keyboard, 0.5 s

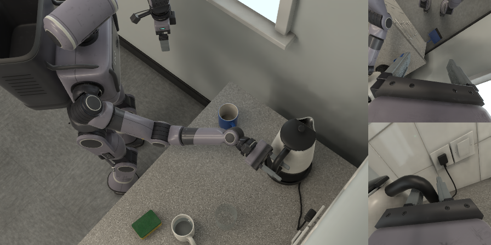R 238 1546 546, 76 1 -65, -63 27 -73, 36. L -152 1383 1004, 0 100 0, -7 0 100, 94. Camera 1756, -5 90 43, 100 6 0

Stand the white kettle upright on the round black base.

R> a2 f25 k1 j1 x36
